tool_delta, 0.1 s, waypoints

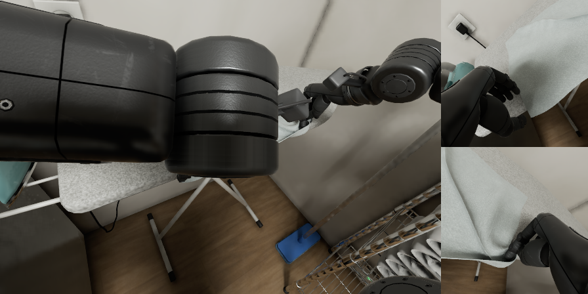R 252 277 394, -1 100 5, -25 -5 97, 0, tips 7 60 117, 20 37 120, 4 70 124, -13 56 122, -28 56 109. L -35 259 213, -5 100 7, 49 9 -87, 37, tips 14 -20 124, 22 -74 127, 4 -71 126, -12 -73 122, -28 -73 110. Camera 1178, 11 70 70, 99 -15 0

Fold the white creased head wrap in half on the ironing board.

R500501500498500500500t512521487i499489493m500493498r501498500l500501500 L515502500506500500503t500501499i500499498m500497499r500498500l501497499
